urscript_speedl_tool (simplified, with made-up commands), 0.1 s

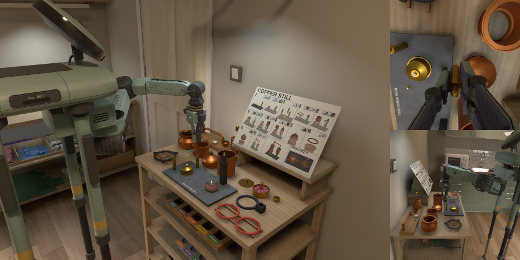R 5 562 1269, 0 100 1, 75 -1 66, 14. Base. Camera 715, 0 38 93, 100 0 0

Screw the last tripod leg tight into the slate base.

speedl(in_tool([-0.089, -0.181, -0.024, 0.00, 0.00, -0.96]), a=5)
rq_move(239)
set_base([0.000, 0.000, 0.00])
